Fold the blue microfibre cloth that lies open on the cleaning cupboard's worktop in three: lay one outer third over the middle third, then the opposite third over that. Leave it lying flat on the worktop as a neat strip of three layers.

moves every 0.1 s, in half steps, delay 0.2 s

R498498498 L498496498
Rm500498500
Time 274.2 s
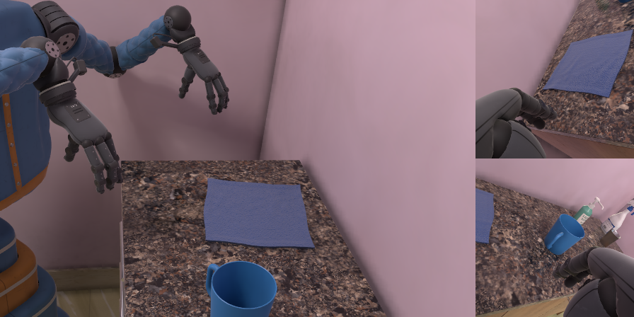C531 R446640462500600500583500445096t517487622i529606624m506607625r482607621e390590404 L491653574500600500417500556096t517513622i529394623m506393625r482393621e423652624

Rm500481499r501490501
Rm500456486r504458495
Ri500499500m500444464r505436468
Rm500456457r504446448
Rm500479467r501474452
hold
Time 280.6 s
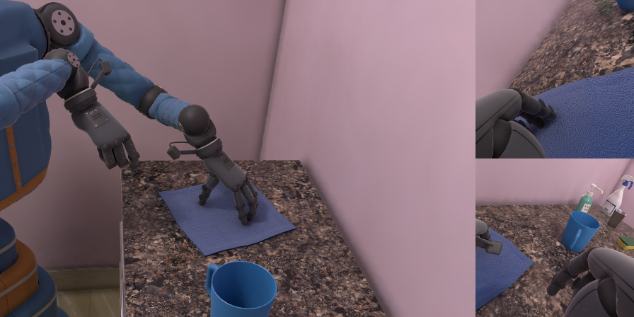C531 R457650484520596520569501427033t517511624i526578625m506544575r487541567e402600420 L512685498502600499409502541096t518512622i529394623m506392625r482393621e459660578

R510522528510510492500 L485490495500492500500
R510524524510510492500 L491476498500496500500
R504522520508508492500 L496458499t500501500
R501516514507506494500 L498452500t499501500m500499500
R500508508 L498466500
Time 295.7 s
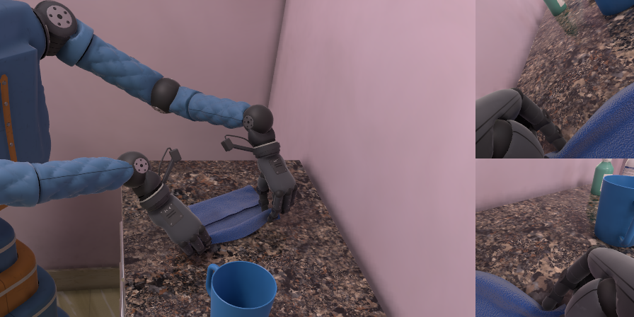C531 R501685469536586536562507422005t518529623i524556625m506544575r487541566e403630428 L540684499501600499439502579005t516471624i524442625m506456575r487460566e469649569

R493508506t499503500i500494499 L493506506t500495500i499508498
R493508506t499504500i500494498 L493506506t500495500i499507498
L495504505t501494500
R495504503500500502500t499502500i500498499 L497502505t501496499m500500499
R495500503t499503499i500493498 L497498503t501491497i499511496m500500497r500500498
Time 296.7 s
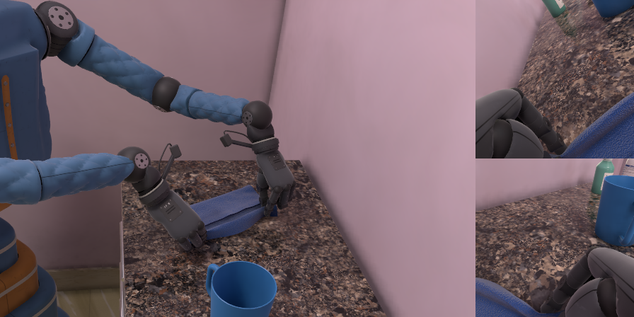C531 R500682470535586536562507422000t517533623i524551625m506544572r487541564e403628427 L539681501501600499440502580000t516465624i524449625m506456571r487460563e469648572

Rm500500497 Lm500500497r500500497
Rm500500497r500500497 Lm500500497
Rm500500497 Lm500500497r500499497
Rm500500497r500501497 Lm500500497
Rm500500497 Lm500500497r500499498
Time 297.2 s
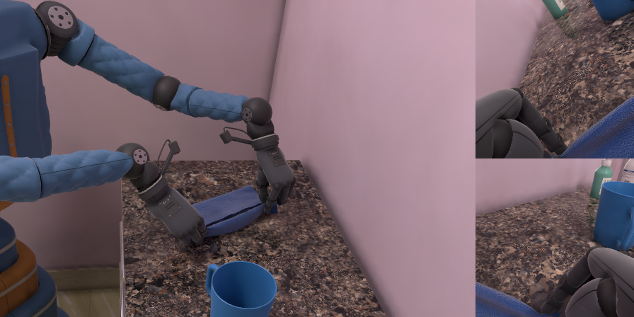C531 R499682470536586536562506422000t517533623i524550625m506544568r487541560e403628427 L539681501501600499440502580000t516465624i524449625m506456567r487459560e469648572

Rr500501498 Lm500499498r500499498
R495490503498500498500m500501498r500501498 L497488503
R490468508493500495500 L490466508495500497500m500499499r500499499
R482452518488500490500r500501499 L484450518490500494500
R472458531485500487500 L474460532485500489500
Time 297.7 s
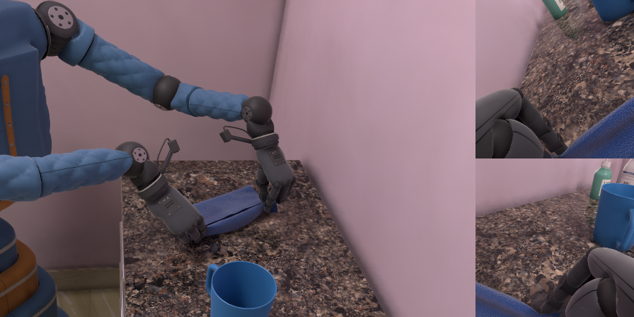C531 R499679471537587533562503422000t516533623i524550625m506545564r487542557e403626426 L539678502502600497440504580000t516465624i524449625m506455564r486458556e468648574

R468478540480500486500e505502515 L466478542480500486500
R464496543478500484500e506522525 L463498545478500484500e456516586
R464512543478500482500e500540529 L464512543478500482500
R468528538480500482500e502534534 L468526538480500484500
R474536530482500485500e508506537 L472534531483500487500
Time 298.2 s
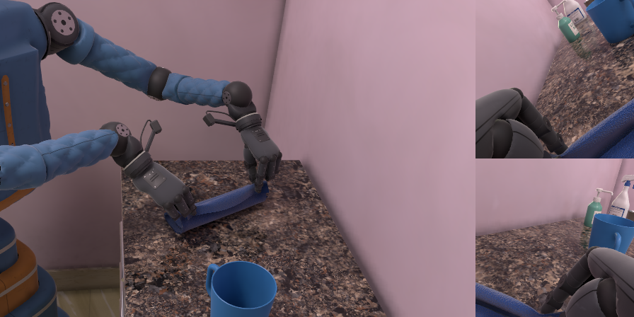C531 R492674480548586519561483423000t516534623i524550625m506545563r486543556e404626429 L532673511514597481441523577000t516465624i524449625m506455563r486457556e461650590

R482528520485500489500e511488532 L480528521486500491500t502487496
R490516510490500494500e509488523 L489518513490500494500
R495504503e505494511
L496498501
hold
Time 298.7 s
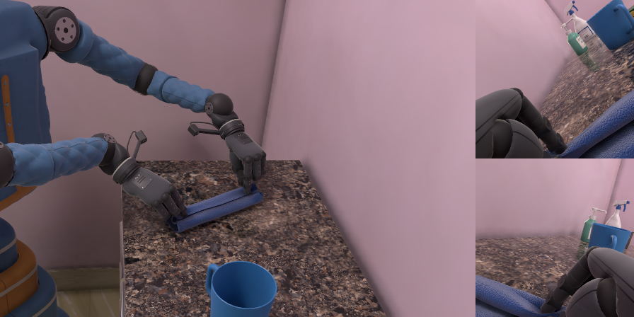C531 R488681486557582508559466427000t516534623i524550625m506545563r486543556e406628437 L527680517523592469444539573000t516465624i524449625m506455563r486457556e449654604

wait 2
R496496499t501508498i499491497m500500501r500500501 L498496500t501490497i499510496m500500501r500500501
R496494501t501497500i501506501m500499505r500499504 L496492501t501503499i500495500m500501505r500501504
R496490501t500484500i502522501m500499509r500497507 L494490501t501517500i502478501m500502510r500503507
R494488501t500480500i502525500m500501508r500499506 L494488501t501522500i503473500m500500508r500501506
R495486503t500482500i502525499m500501506r500500506 L495486503t500520500i502476499m500500506r500500506
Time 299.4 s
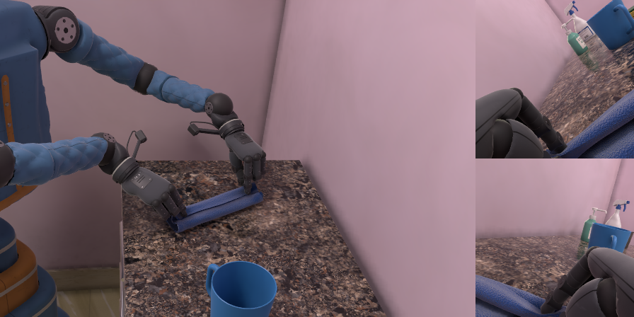C531 R487681486557582508559466427000t516533623i524552625m506544566r487542559e407627437 L527680517523592469444539573000t516466623i524446625m506456566r487458559e449653605

R493482506t500491500i501513499m500500504r500500504e500504500 L493482504t500510500i501489499m500500503r500500504
R492472508r500499503e500504498 L491472506r500501503
R490460508i500501500e499498496 L490458510
R488438509507500503500e497496488 L490436512507500503500m500500501
R484422510514500509500e498486482 L491420514512500510500
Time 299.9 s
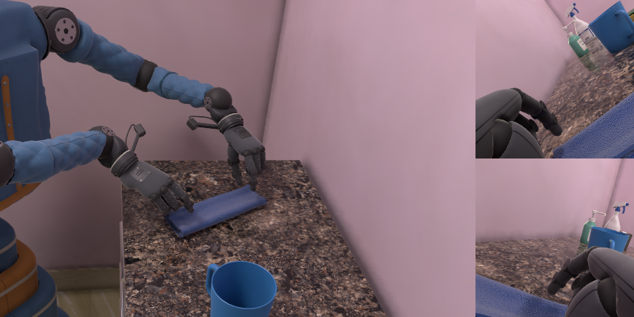C531 R486676488557582508559466427032t516513624i526579625m506544575r487540566e406627436 L526675519523592469444539573032t517487624i527420625m506456574r487460566e449650607

R472418504515500511500e501466477 L499414523515500511500
R461420499515500511500e500456471 L507420533515500513500
R452424496515500511500e496446466 L514424542515500513500
R449430493515500511500e495440466 L516428546515500511500
R454442494513500511500e494444473 L513442540512500510500
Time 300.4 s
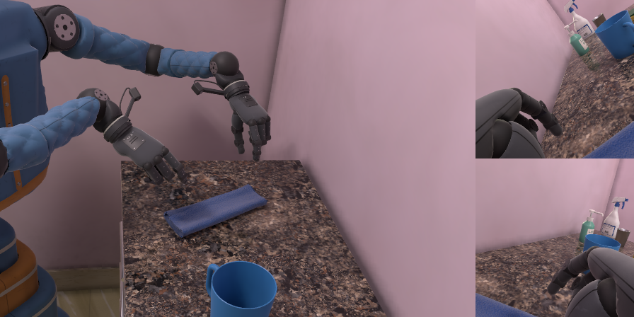C531 R480657490550585517561479424032t516513624i526579625m506544575r487540566e406620430 L526656525516596479441526577032t517487624i526421625m506456575r487460566e456639608

R462456494510500508500e493452479 L509454531510500506500
R479474497505500505500e495472489 L504474518507500503500
hold
hold
hold
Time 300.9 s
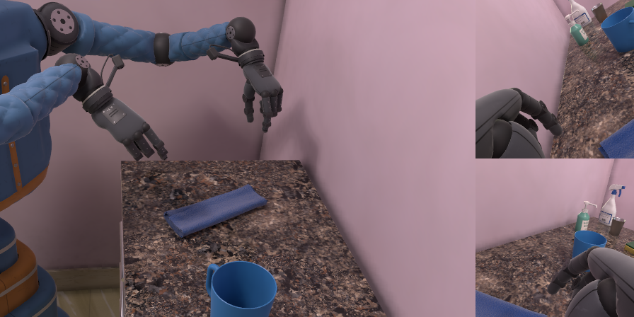C531 R470644489543586526562492422032t516513624i526579625m506544575r487540566e404607423 L529643535508599489440514579032t517487624i526421625m506456575r487460566e461631606

L498496498
hold
hold
hold
hold
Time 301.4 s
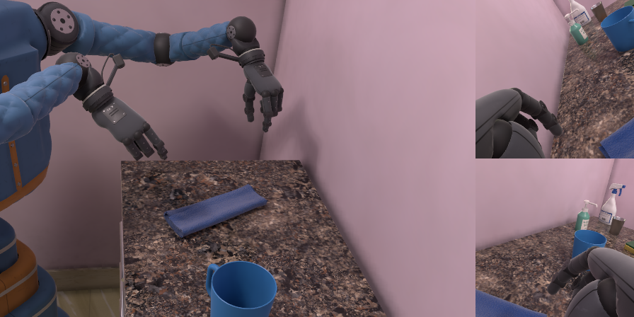C531 R470644489543587526562492422032t516513624i526579625m506544575r487540566e404607424 L530643534508599489440514579032t517487624i526421625m506456575r487460566e461631606

hold
hold
hold
hold
hold
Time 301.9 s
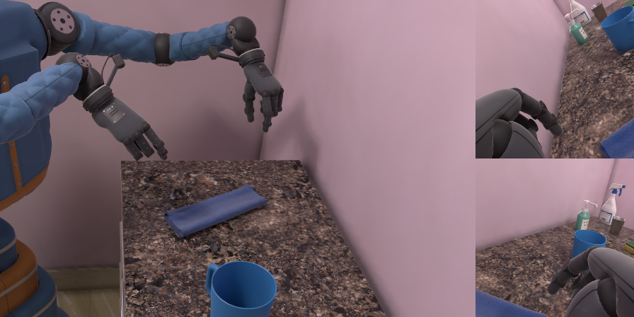C531 R470644489543587526562492422032t516513624i526579625m506544575r487540566e404607424 L530643534508599489440514579032t517487624i526421625m506456575r487460566e461631606

done
